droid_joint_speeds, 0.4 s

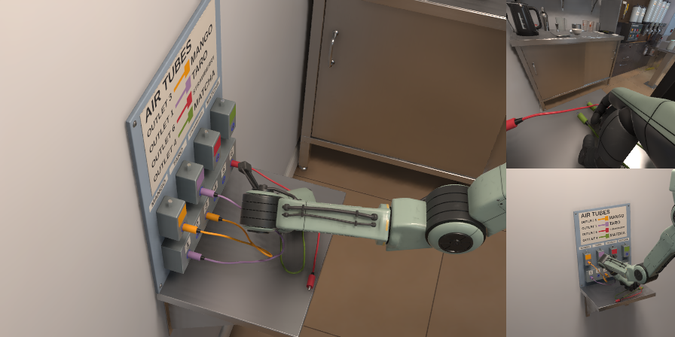R joints -11 32 58 -37 -105 158, 660 -44 13, 38 -29 -88, -76 -64 -12, 13, tips 22 33 129, 23 79 130, 8 52 89, -14 48 79. Torso joints 730. Camera 420 879 1291, 20 -61 -77, -94 -33 1

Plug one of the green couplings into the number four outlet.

[0.08, 0.05, -0.16, 0.00, 0.13, 0.01, 0.88, 0.000, 0.000, 0.000, 0.000, 0.000, 0.000, 0.000, 0.000, 0.000, 0.000, 0.000, 0.000, 0.000]
